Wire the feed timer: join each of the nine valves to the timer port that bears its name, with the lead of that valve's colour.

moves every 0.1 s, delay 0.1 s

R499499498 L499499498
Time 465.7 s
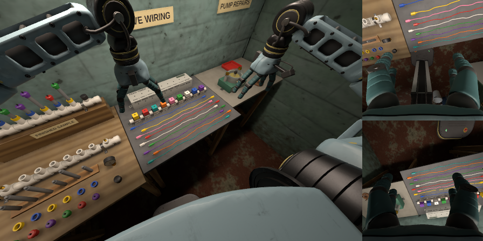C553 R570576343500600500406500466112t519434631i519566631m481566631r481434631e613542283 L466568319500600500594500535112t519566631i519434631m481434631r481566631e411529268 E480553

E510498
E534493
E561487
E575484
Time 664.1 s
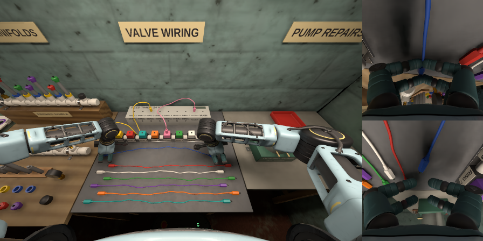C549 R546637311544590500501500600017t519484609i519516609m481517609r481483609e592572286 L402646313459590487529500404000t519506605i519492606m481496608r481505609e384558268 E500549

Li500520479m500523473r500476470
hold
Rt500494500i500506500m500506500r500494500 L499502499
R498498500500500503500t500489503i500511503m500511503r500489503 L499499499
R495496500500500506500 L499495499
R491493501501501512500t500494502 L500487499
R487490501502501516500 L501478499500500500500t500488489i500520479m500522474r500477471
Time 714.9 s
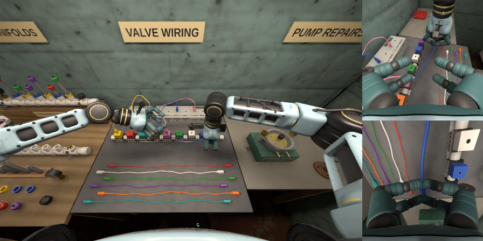C549 R530617316499600495506505600000t518494606i519508607m481504609r481495609e598556285 L484592323588544520523499403039t519527612i519472612m481473612r481527612e379558261 E500549

R494478505500496526500i500479478 L515492501504500484500
R494478505500496526500 L515492501504500484500
R495478505500496526500 L516492501504501484500
R494478505500496526500t500514487i500479476m500477471r500524470 L516492502504501483500
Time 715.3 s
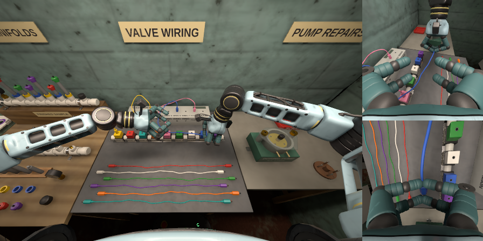C549 R527610318472596494500506600000t518493606i519507607m481504609r481495609e606556279 L489589323594526521522499402039t519527612i519472612m481473612r481527612e381564261 E500549

R494479505500496526500 L515493502504501483500
R494479505500496526500 L516493501504500484500e513537500
R494479505499496526500 L516494501504500486500e514536500
R494479505499496526500 L518495500503500489500e516534501
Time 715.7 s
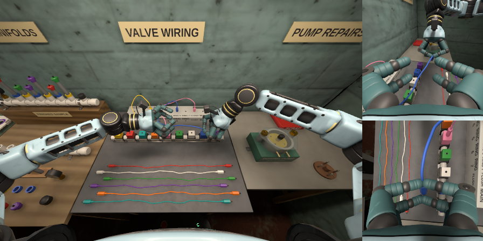C549 R524603320446584491493506600000t518493606i519507607m481504609r481495609e611559273 L494586324597509521521500402039t519527612i519472612m481473612r481527612e384574261 E500549

R494479505500496526500 L519496500502500491500e517530502
R494479505500496525500 L520497500501500494500e517526504
R493480505500496525500 L520498500501500496500e516521505
R493481505500496525500 L519498499e514515506
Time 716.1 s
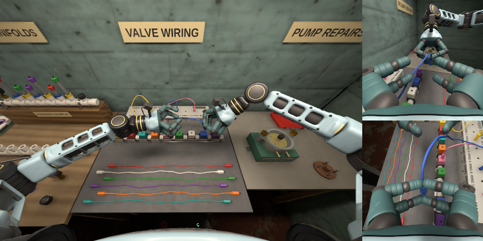C549 R521596322425566488487504599000t518493606i519507607m481504609r481495609e612562270 L500585324598501520520500402039t519527612i519472612m481473612r481527612e389583262 E500549

R493482505500496523500 L516499499e512511506
R494485503500497519500 L513499499
R496489502500498514500t500513488i500480478m500477473r500524472 L509499499
R497493501500499509500t500511490i500482482m500480478r500521477 L505499499
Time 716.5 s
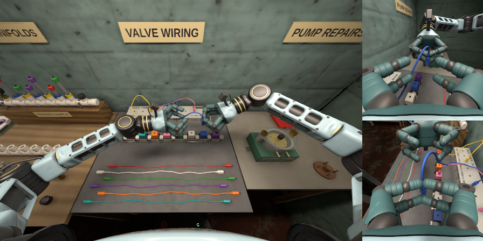C549 R519591323413547485483501599000t518493606i519507607m481504609r481495609e612566269 L505585324598500520520500402039t519527612i519472612m481473612r481527612e392586264 E500549

Rt500510492i500484485m500481481r500520480
L501500498
hold
hold
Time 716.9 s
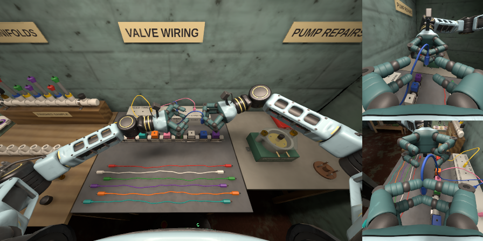C549 R519590324411544484482500598000t518493607i519508607m481504609r481495610e612567269 L506585324598500520520500402039t519527612i519472612m481473612r481527612e393586264 E500549

hold
L500499499
R499500498
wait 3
L505503499501500500500t500497497i500503497m500503497r500496497
L511508500502499499500t500498499i500503499m500503499r500497499
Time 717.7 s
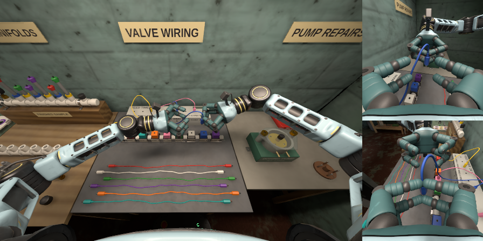C549 R519590323411544484482500598000t518493607i519508607m481504609r481495610e612567269 L506585324598500520520500402038t519527612i519473611m481473611r481527611e393586265 E500549

L520515500503499499500t500490495i500515493m500515493r500485493
R500499499 L527520501503499499500t500497499i500503499m500503499r500497499
L531522501503499499500t500497499i500504499m500504499r500496499
L531520500503499499500t500495498i500507497m500507497r500494497
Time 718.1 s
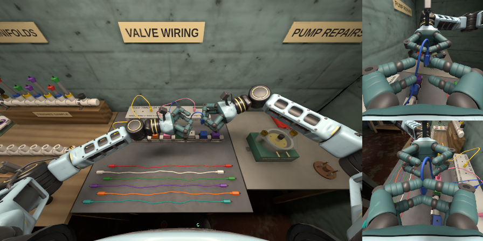C549 R519590323411544484482500598000t518493607i519508607m481504609r481495610e612567269 L514591325598498521521503402025t519521609i519480608m481480608r481519608e399592266 E500549

L527515499t500488493i500516490m500516490r500484490
L522510498502499500500t500497498i500504498m500504498r500496498
L516506499t500503502i500495503m500494503r500505503
L510503499t500505503m500490506r500510506
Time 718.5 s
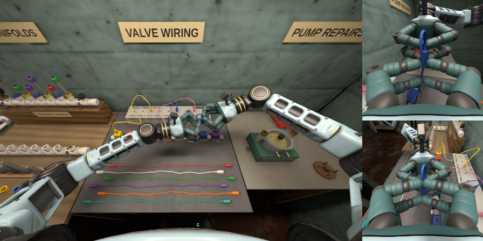C549 R519590323411544484482500598000t518493607i519508607m481504609r481495610e612567269 L522595325598497522522505403012t519516607i519488605m481488605r481512605e406597268 E500549

L505501500i500493504
hold
hold
hold
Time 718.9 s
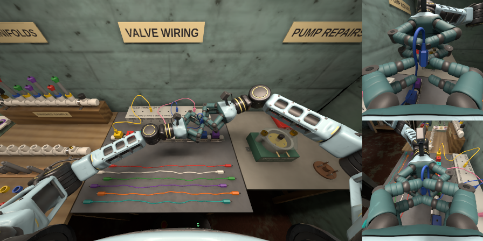C549 R519590323411544484482500598000t518493607i519508607m481504609r481495610e612567269 L523596325597497522522505403021t519519609i519481609m481481609r481519609e407597269 E500549

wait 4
L498499498
hold
hold
hold
L500500499
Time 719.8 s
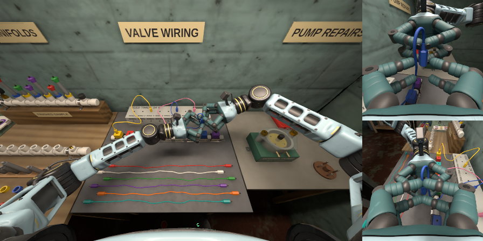C549 R519590323411544484482500598000t518493607i519508607m481504609r481495610e612567269 L523596325597497522522505403021t519519609i519481609m481481609r481519609e407597268 E500549

Lt500495500i500505500m500505500r500495500
hold
Lt500495500
Lt500495500i500505500m500505500r500495500
Lt500495500i500505500m500505500r500495500
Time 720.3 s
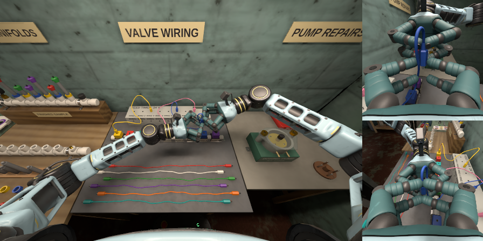C549 R519590323411544484482500598000t518493607i519508607m481504609r481495610e612567269 L523596325597497522522505403011t519513609i519486609m481486609r481514609e407597268 E500549

Lt500500499i500505500
Lt500501499i500499500m500505500r500495500
Lm500505500r500495500
Li500499500
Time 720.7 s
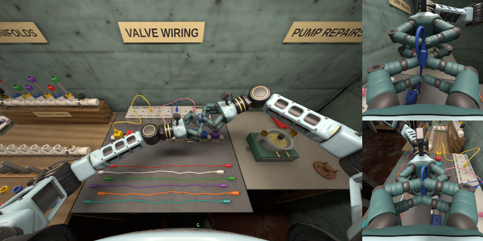C549 R519590323411544484482500598000t518493607i519508607m481504609r481495610e612567269 L523596325597497522522505403010t519513609i519487609m481492609r481508609e407597268 E500549

Lm500505500r500495500
Lm500505500r500495500
Lm500505500r500495500
Lm500506499r500494499
Lt500497498i500505497m500505495r500494495
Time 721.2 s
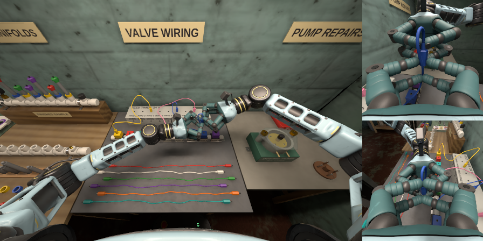C549 R519590323411544484482500598000t518493607i519508607m481504609r481495610e612567269 L523596325597497522522505403010t519513609i519487609m481494611r481506611e407597268 E500549

Lm500506495
Lt500497499
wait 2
Rt500508493i500486487m500483483r500518482
Rt500501497i500495494m500495492r500507491
Rt500491502i500507501m500509499r500492498
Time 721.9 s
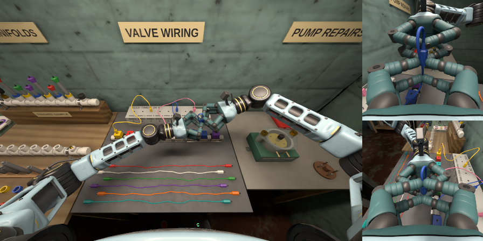C549 R519590323411544484482500598000t519493607i519508607m481504609r481495609e612567269 L523596325597497522522505403006t519511608i519489608m481494610r481506610e407597268 E500549

Rt500488502i500511502m500515500r500486499
Rt500488503i500513503r500487501
Rt500494501i500509502
Ri500504501 Lt500498499i500503498r500494495
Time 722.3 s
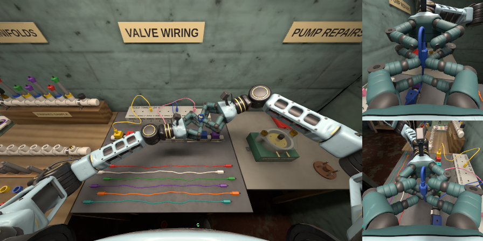C549 R519590323411544484482500598022t518480609i519519609m481518609r481482609e612567269 L523596325597497522522505403005t519511608i519490608m481494610r481506610e407597268 E500549

Li500504498m500507495r500493495
Ri500499500 Lt500497498i500505497m500508494r500492494
hold
Li500506496m500509493r500491493
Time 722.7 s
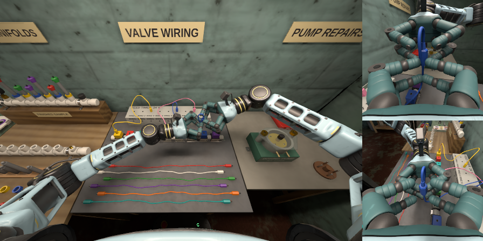C549 R519590323411544484482500598023t518481609i519519609m481519609r481481609e612567269 L523596325597497522522505403005t519511608i519490608m481494610r481506610e407597268 E500549

Lt500496498
Lt500496497i500507495m500510492r500490492
Lt500495497m500511492r500489492
Li500508494m500511491r500489491
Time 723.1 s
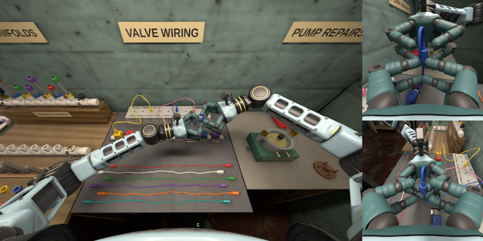C549 R519590323411544484482500598022t518481609i519519609m481519609r481481609e612567269 L523596325597497522522505403004t519511608i519490608m481495610r481505610e407597268 E500549

hold
Lt500494496i500509494m500512490r500488490
hold
Li500510493m500513489r500487489
Lt500493495i500511492m500514488r500486488
hold
Li500512491m500515487r500485487
R499500500
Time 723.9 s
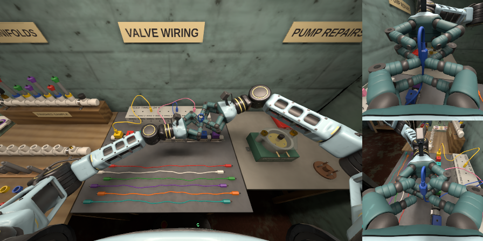C549 R519590323411544484482500598022t518481609i519519609m481519609r481481609e612567269 L523596325597497522522505403004t519511608i519490608m481495610r481505610e407597268 E500549

Lt500492494i500513490m500516486r500484486
R500500499500501499500
R501499499500502496500 Lt500491493i500514489m500517485r500483485
R501499498500505491500
R502499498500508486500 Lt500490492i500515487m500518483r500482483
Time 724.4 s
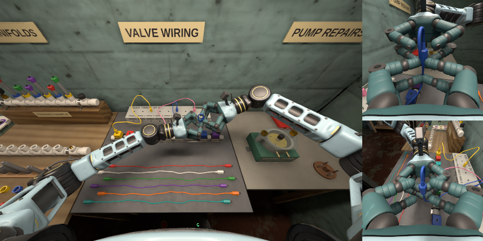C549 R519590324412546485484500599022t518481609i519519609m481519609r481481609e612566269 L523596325597497522522505403004t519510608i519490608m481495610r481505610e407597268 E500549

R502498498500510482500 L499499499
R503498498500511479500
R503498498500512478500 Lt500489491i500516485m500519481r500481481
R503498498501512478500
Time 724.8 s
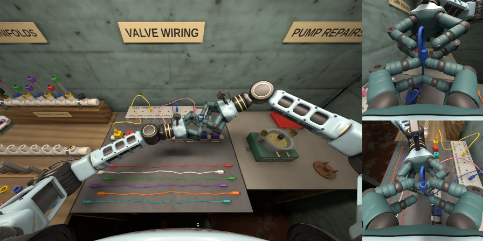C549 R520591323422562494495503600022t518481609i519519609m481519609r481481609e613561269 L523596325597497522522505403003t519510608i519491608m481495610r481505610e407597268 E500549

R503498498501512478500
R503498498501512478500 Li500517484m500520479r500480479
R503498499500512477500 Lt500488490i500518483
R502499499500512477500e488481517
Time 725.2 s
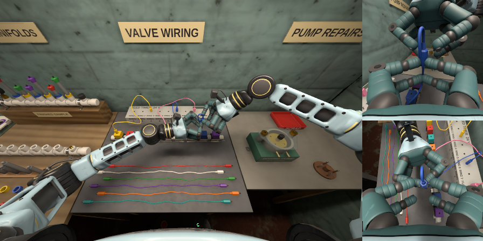C549 R522591323439579504508502600022t518481609i519519609m481519609r481481609e612555272 L523596325597497522522505403003t519510608i519491608m481495610r481505610e407597268 E500549

R502501499500513477500 Lt500488489i500518482m500521477r500479477
R502502498501513478500
R502503498501511480500 Lt500487488i500519481m500522476r500478476
R502503498500509483500
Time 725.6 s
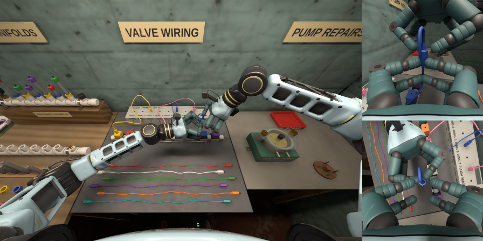C549 R523591323461592511522498598022t518481609i519519609m481519609r481481609e608550277 L523596325597497522522505403003t519510608i519491608m481495610r481505610e407597268 E500549

R501502498500506487500 Li500520480m500522475r500478475
hold
Lt500486487i500520478m500523473r500477473
R500500499500501499500
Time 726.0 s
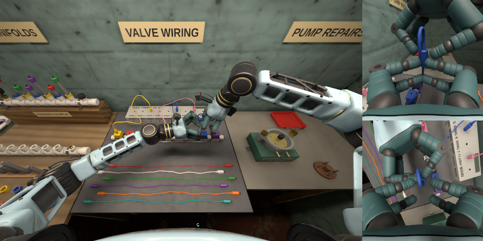C549 R524592323475596513528494596022t518481609i519519609m481519609r481481609e605548280 L523596325597497522522505403003t519510608i519491608m481495610r481505610e407597268 E500549

Rt500500501
Lt500485486i500521477m500524471r500476471
L500499499
Lt500485485i500522475m500524470r500476470
R500499499501501500500
R499499498502503500500 Lt500484485m500525469r500475469
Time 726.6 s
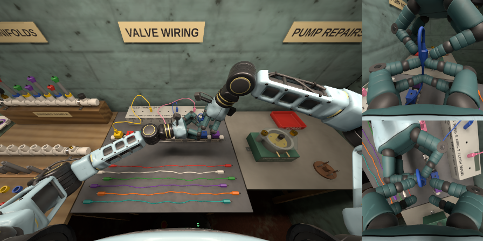C549 R524592323475596513529494596022t518481609i519519609m481519609r481481609e604548280 L523596325597497522522505403003t519510608i519491608m481495610r481505610e407597268 E500549

R499499498503503500500
hold
hold
hold
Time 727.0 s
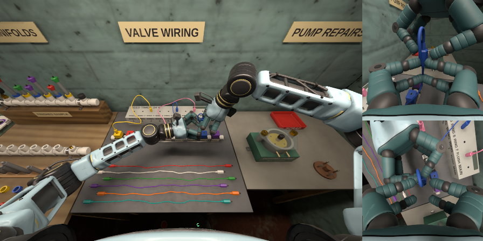C549 R524592323476596516531492595022t518481609i519519609m481519609r481481609e605548280 L523596325597497522522505403003t519510608i519491608m481495610r481505610e407597268 E500549

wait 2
Rt500505500i500495500m500495500r500505500
hold
Rt500505500i500495500r500505500
Rt500505500i500495500m500495500r500505500
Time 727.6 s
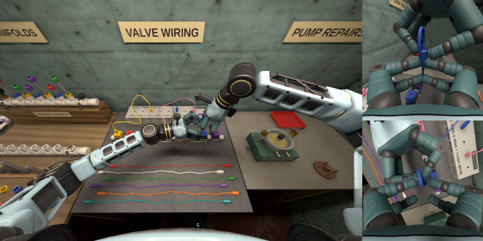C549 R524592323476596516531492595014t518485609i519515609m481516609r481485609e605548280 L523596325597497522522505403003t519510608i519491608m481495610r481505610e407597268 E500549

Rt500505500i500495500m500495500r500505500
Rt500499500i500501500m500495500r500505500
Rt500499500i500501499m500495500r500505500
Rm500495500r500505500
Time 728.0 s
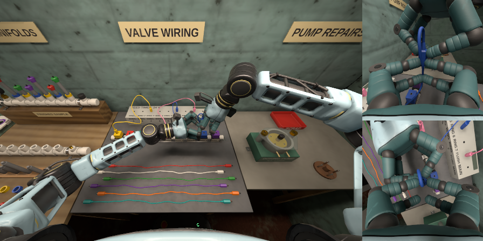C549 R524592323476596516531492595011t518487609i519514610m481511609r481490609e605548280 L523596325597497522522505403003t519510608i519491608m481495610r481505610e407597268 E500549

Rm500495500r500505500
Ri500499500m500499500r500500499
Rt500507495i500488492m500491492r500509492
Rt500514488i500479482m500482481r500518481
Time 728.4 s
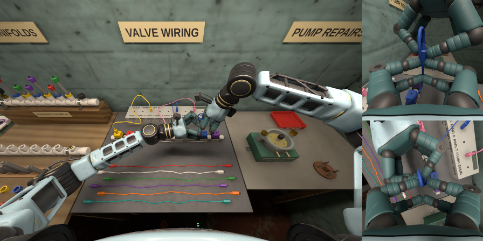C549 R524592323476596516531492595010t518488609i519513609m481506608r481494608e605548280 L523596325597497522522505403003t519510608i519491608m481495610r481505610e407597268 E500549

Rt500517483i500476473m500478473r500522473
Rt500516485i500477475m500480476r500520476
Rt500516486i500477476m500480477r500521477
hold
hold
hold
hold
R500498499
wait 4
R500498498 Lt500488488i500519480m500521475r500479475
Lt500499496i500505493m500504491r500496491
Lt500512502i500488501m500485499r500515499
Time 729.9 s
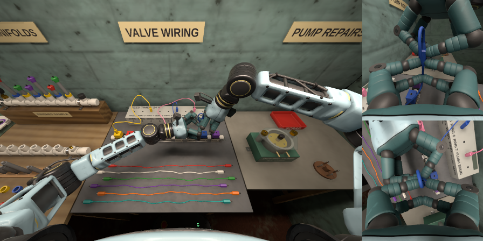C549 R524592323476596516531492595006t519489607i519511607m481505606r481496606e605548280 L523595325597497522522505403003t519511607i519491607m481495610r481505610e407596269 E500549

R500498499 Lt500515503i500483503m500479501r500521501
Lt500516504i500480504m500479503r500521503
Lt500508501i500489502m500488501r500512501
Lt500502500i500496500m500495500
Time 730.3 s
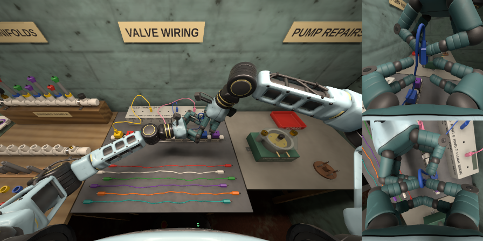C549 R524592323476596516531492595006t519489607i519511607m481505606r481496606e605548280 L523596325597497522522505403035t519526610i519474610m481475610r481525610e407597269 E500549

Lm500499500r500501500
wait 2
L499499499
R500499499 L498499499
L493498499
L487497499
L477492500
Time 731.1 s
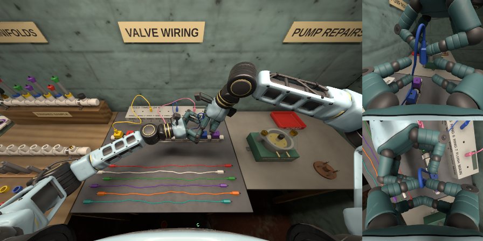C549 R524592323476596516531492595006t519489607i519511607m481505606r481496606e605548280 L522595325597497522522505403035t519526610i519475610m481474610r481526610e406596268 E500549

R500499499500501500500 L466486500
R500498504500503500500 L458480500499500501500
R501497510499506500500 L453476499499500503500
R502496520499512501500 L454478499498500506500
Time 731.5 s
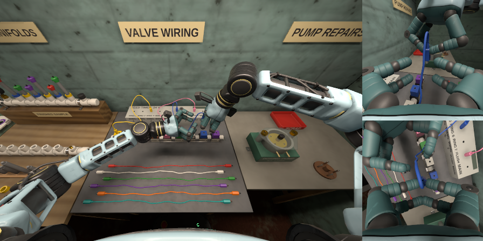C549 R524592324476596516533492594006t519489607i519511607m481505606r481496606e604547280 L511591326597498522523505403035t519526610i519475610m481474610r481526610e397592264 E500549

R503495529499517501500 L458484498497500510500e465460493
R504495537499521501500 L464493497496500515500e468453497
R505494541499524501500 L469501496494499519500
R507498538499524501500 L471507495494499522500
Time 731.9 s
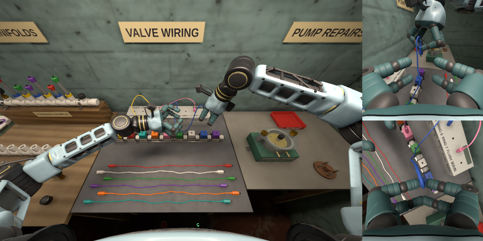C549 R525590334478596519550494587006t519489607i519511607m481505606r481496606e601547283 L498587325597510522522504403035t519526610i519475610m481474610r481526610e386578262 E500549

R508505530499524501500 L472509495493499523500
R509517514499523501500e496503503 L472510495493498524500
R511530498499522501500e507507495 L473510495493498524500
R513542482499521501500t500516487i500477475 L473510495493498524500
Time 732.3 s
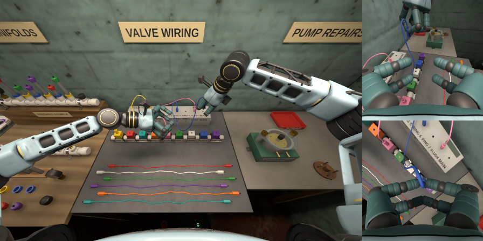C549 R527593342483596522571497571006t519489607i519511607m481505606r481496606e599548285 L489591323591536522523502403035t519526610i519475610m481474610r481526610e381565261 E500549

R515549472499520501500 L474510495493499524500
R514552470499518501500 L474510495493498524500
R511552473499515501500 L474510496493498524500
R507548481499511501500 L475510496493498523500
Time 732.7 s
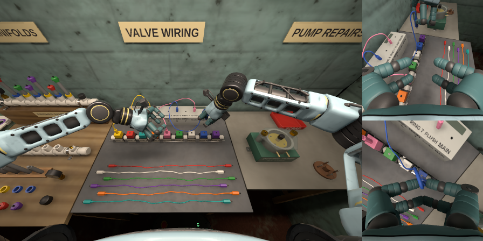C549 R532608335487596524584498554006t519489607i519511607m481505606r481496606e604553281 L480595322578559520524501403035t519526610i519475610m481474610r481526610e379559261 E500549

R503542489499507501500 L476510496493499522500
R501533495e499510500 L480509496494499519500
R499525499 L485506497496499515500
R499515500 L490503498498499510500
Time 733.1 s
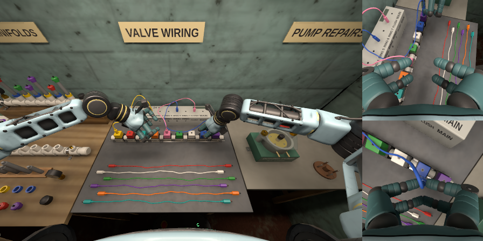C549 R533622332488596524589499547006t519489607i519511607m481505606r481496606e605558280 L472598321562577516526500403035t519526610i519475610m481474610r481526610e380557262 E500549

hold
hold
R500500499
hold
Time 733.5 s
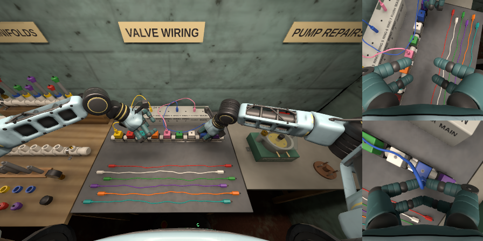C549 R533625332488596524589499546006t519489607i519511607m481505606r481496606e604558280 L470599321557581516526500404035t519526610i519475610m481474610r481526610e380556263 E500549

hold
hold
hold
L501500499
L502500498
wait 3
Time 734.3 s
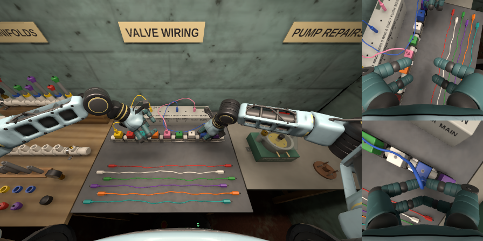C549 R533625332488596524589499547006t519489607i519511607m481505606r481496606e604558280 L471599321557581516526500404035t519526610i519475610m481474610r481526610e381556263 E500549

R499501501
R498502504
R497504507
R496505509
R497507508
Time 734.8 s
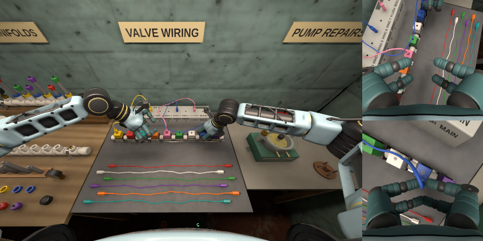C549 R532626334488596524588499547006t519489607i519511607m481505606r481496606e603559281 L471599321557581516526500404035t519526610i519475610m481474610r481526610e381556263 E500549

R497508505
R499510502
R500510500
R500509499
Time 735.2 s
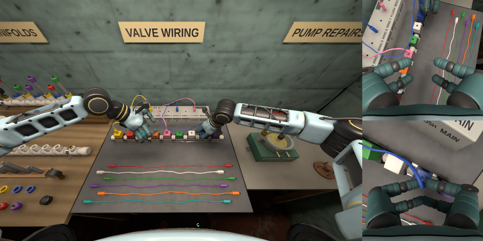C549 R531628336488596524588499547006t519489607i519511607m481505606r481496606e601560282 L471599321557581516526500404035t519526610i519475610m481474610r481526610e381556263 E500549

R500507499
R500506499 L500500500
hold
hold
